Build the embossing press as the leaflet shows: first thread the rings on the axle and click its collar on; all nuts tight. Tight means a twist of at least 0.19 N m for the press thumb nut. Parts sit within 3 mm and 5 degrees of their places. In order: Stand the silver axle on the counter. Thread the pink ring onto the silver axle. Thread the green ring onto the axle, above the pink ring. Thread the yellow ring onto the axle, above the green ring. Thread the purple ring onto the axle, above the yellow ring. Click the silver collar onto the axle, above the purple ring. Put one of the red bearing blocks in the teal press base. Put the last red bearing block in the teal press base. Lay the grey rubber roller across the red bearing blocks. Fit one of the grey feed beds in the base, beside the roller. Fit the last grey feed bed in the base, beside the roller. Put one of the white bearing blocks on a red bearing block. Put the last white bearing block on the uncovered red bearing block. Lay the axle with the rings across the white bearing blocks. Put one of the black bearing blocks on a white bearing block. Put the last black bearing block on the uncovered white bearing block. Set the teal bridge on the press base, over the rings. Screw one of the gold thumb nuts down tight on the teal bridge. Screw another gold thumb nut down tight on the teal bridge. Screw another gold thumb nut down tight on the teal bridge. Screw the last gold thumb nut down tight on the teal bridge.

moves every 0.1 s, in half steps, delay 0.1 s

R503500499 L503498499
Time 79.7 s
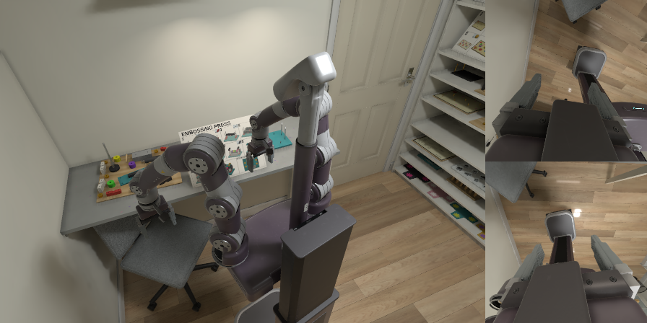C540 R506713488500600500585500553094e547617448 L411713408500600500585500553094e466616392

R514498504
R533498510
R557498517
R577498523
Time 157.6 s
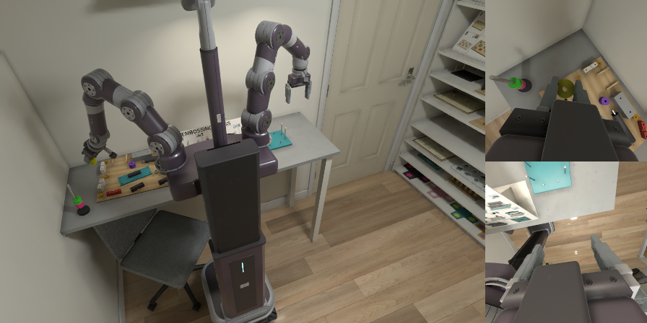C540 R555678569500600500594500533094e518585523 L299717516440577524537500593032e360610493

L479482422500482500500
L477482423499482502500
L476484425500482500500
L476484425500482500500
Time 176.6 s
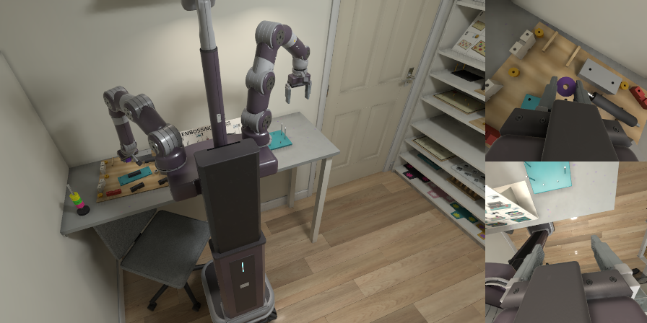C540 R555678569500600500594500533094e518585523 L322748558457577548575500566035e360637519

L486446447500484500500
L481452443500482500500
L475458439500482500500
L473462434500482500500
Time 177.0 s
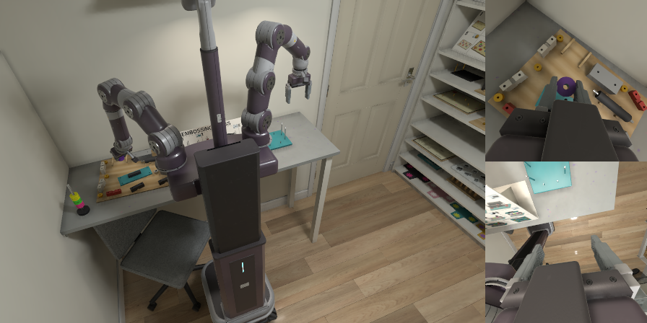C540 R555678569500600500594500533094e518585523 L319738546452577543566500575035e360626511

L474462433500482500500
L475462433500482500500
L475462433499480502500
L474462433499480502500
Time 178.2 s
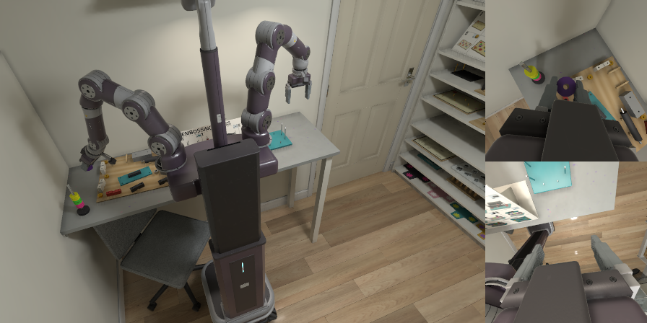C540 R555678569500600500594500533094e518585523 L300717502439576520530499595035e361608485

L462486431498480499500
L462486431500480500500
L463486431499480502500
L473488447499484502500
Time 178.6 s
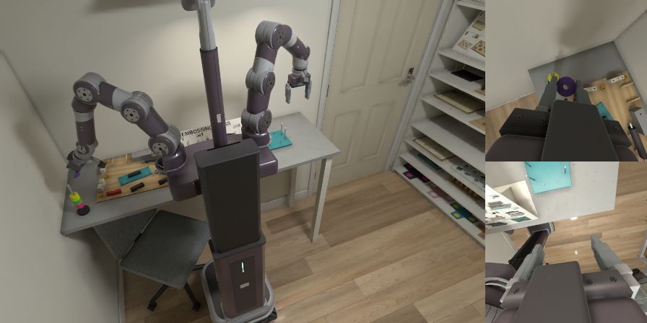C540 R555678569500600500594500533094e518585523 L292714487436577510516500599035e360608478

L481492467500490500500
L484504484
L484514497
L485516501
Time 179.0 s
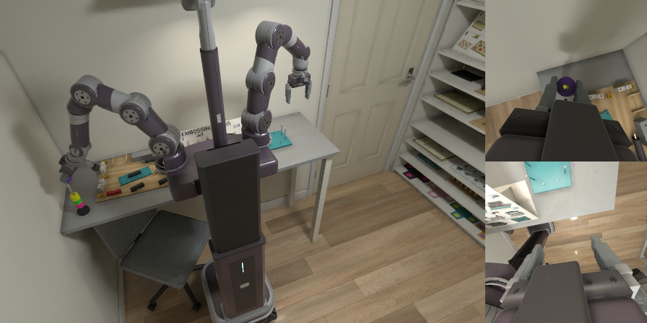C540 R555678568500600500594500533094e518585523 L288715483436577507511500599035e358610477

L487516502
L489514503
L491510501
L494508500
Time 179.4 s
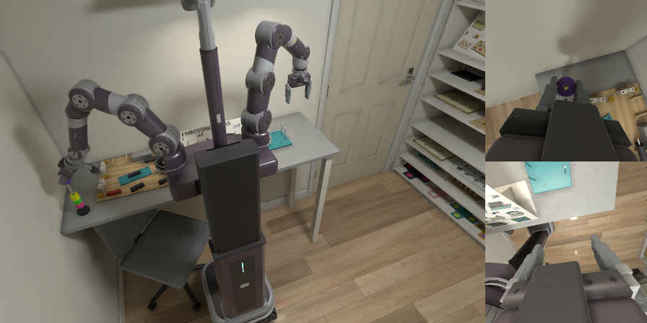C540 R555678569500600500594500533094e518585523 L285718483436577507511500599035e355613477

L496506501
hold
hold
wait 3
L502498501
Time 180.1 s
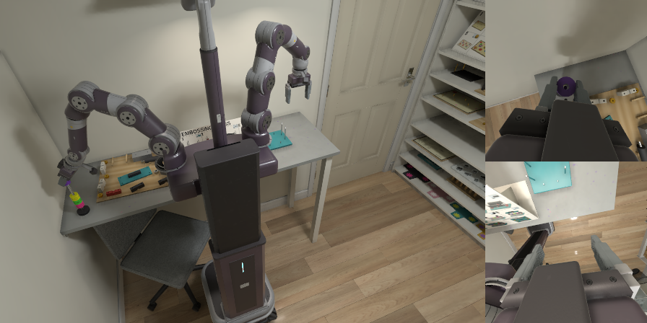C540 R555678569500600500594500533094e518585523 L284719484436577507511500599035e354614477

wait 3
L501500503
L499502504
L499504502
L500504500
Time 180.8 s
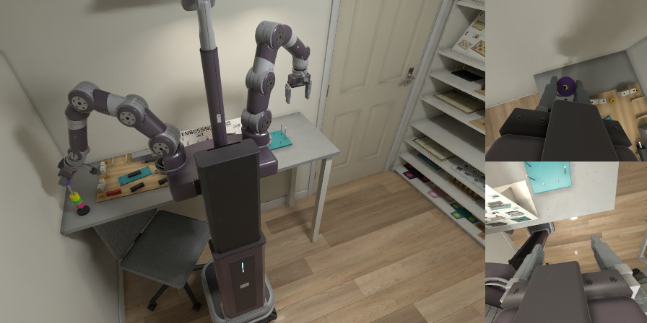C540 R555678569500600500594500533094e518585523 L284720484436577507511500599035e354615478

L501504498
hold
L503502499
L502504501
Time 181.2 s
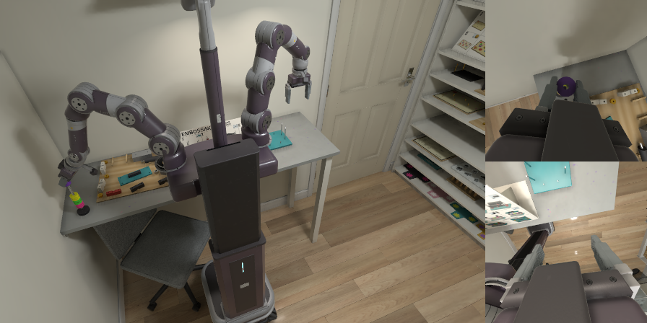C540 R555678569500600500594500533094e518585523 L284721484436577507511500599035e353616477

hold
L502502501
L503504499
hold
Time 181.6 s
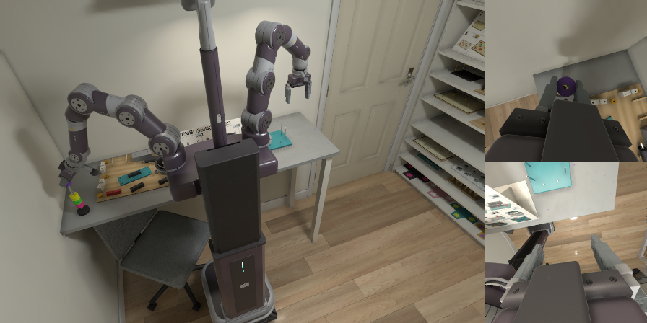C540 R555678569500600500594500533094e518585523 L284722484436577507511500599035e353617478

L501502498
L501502498
L502502501
L502502501
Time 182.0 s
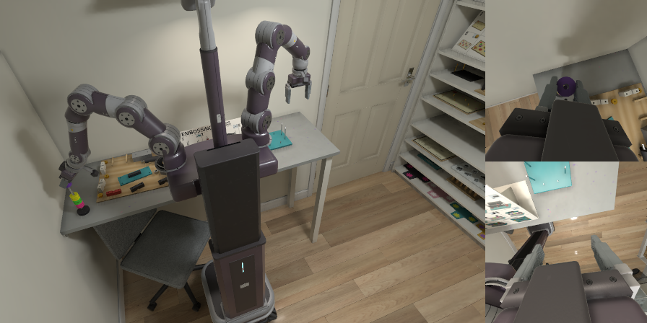C540 R555678569500600500594500533094e518585523 L284723484436577507511500599035e352617478

L502502501
L501502498
L501504498
L503508499
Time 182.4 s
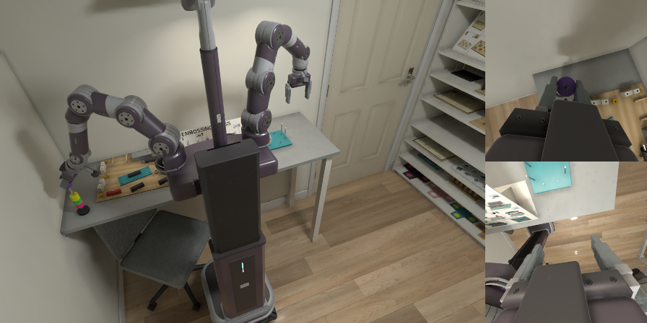C540 R555678569500600500594500533094e518585523 L284724484436577507511500599035e352618478

L502508501
L502508501
L503510499
L503510499
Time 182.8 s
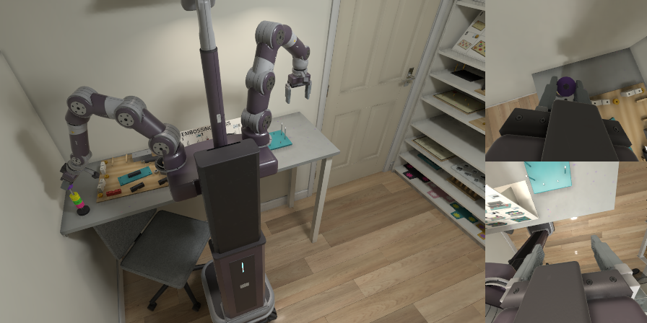C540 R555678569500600500594500533094e518585523 L284727484436577507511500599035e350620478

L503508499
L502508501
L500508500
L501508498
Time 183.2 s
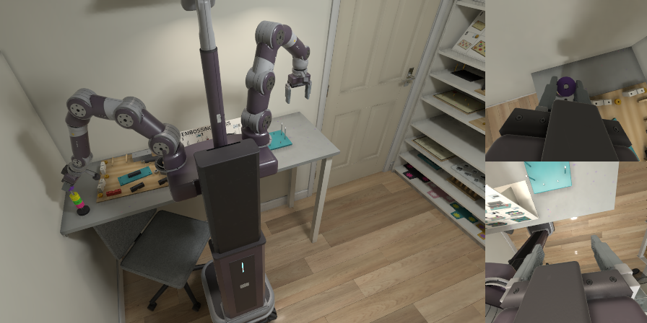C540 R555678569500600500594500533094e518585523 L284729484436577507511500599035e349622478

L503508499
L502508501
L502508501
L503508499
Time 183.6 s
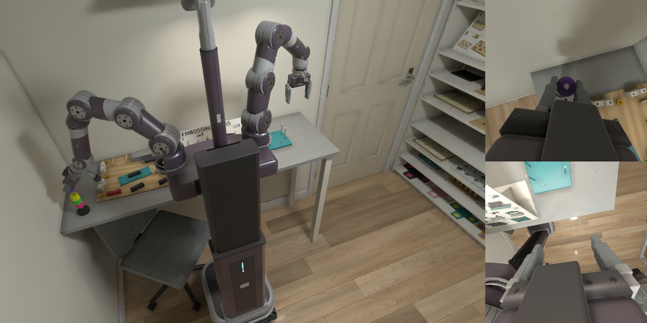C540 R555678569500600500594500533094e518585523 L284731484436577507511500599035e348624478

L503508499
L501508498
L500508500
L502508501
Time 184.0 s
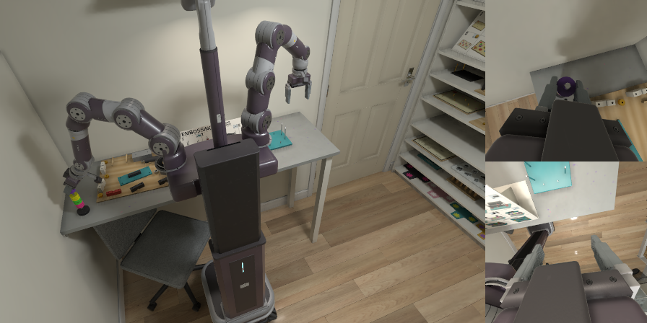C540 R555678569500600500594500533094e518585523 L284734484436577507511500599035e347626478

L503508499
L503508499
L503508499
L503508499
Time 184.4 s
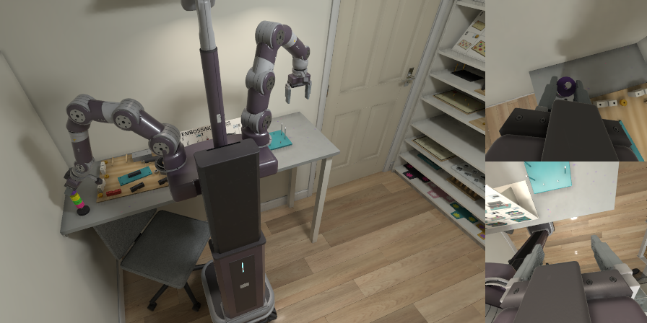C540 R555678569500600500594500533094e518585523 L284736484436577507511500599035e347627478

L503508499
L502508501
L502506501
L502504501
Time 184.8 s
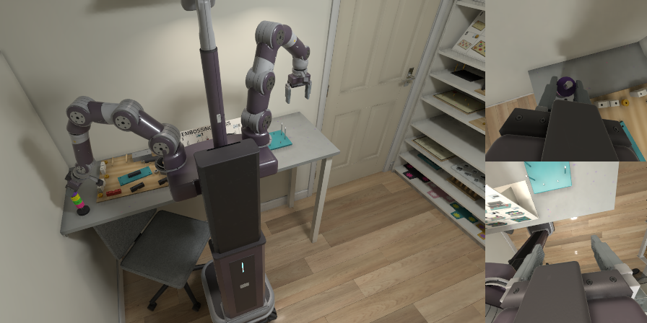C540 R555678569500600500594500533094e518585523 L284738484436577507511500599035e346629478

L503502499
Re501500498 L503500499e491500501
L503502499
hold
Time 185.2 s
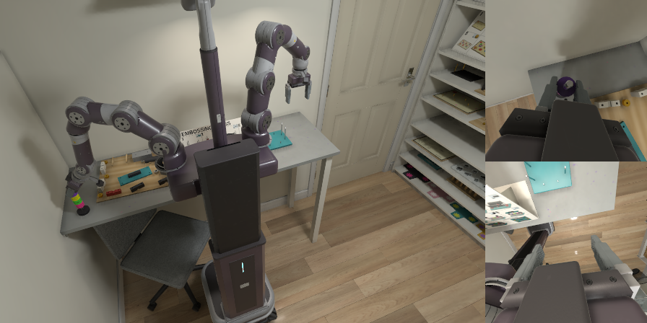C540 R555678568500600500594500533094e518585523 L284739484436577508511500599035e344629478

L503498499
hold
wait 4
L502498501500500500514
hold
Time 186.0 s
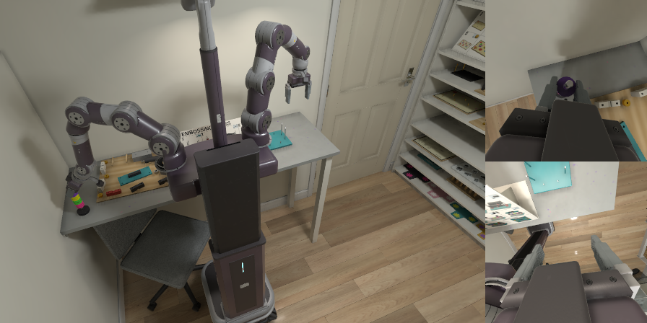C540 R555678569500600500594500533094e518585523 L284739484436577508511500599035e345629478

hold
L501498498
hold
L504498499
L509498499
L518496497
